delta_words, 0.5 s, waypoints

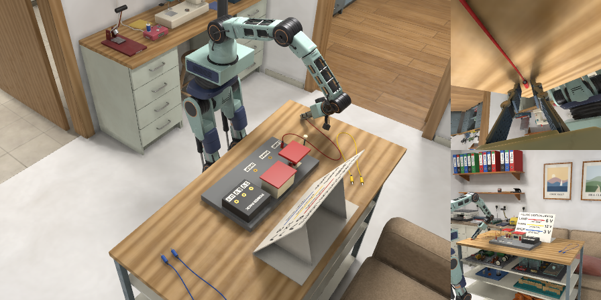R 388 1174 1570, -29 71 64, -91 0 -41, 26. Base. Camera 1201, 0 66 75, 100 -1 0

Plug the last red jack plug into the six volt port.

R down 8 away 2 tipaway 0 close 10 B500500500
